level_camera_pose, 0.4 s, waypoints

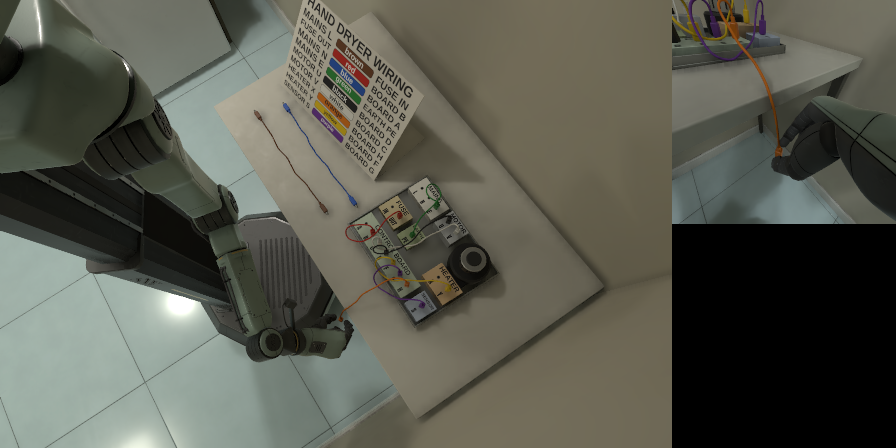R -91 1266 84, 19 87 45, 90 2 -43, 9, tips 19 37 149, 20 77 151, 8 52 90, -13 49 80. Base. Camera 2045, -8 96 28, 100 8 0
R477816271519587545590502457009t500500500i500500500m500500500r500500500 B500500500

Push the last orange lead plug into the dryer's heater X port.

R477818271519587545590502457000t500508500i501490500
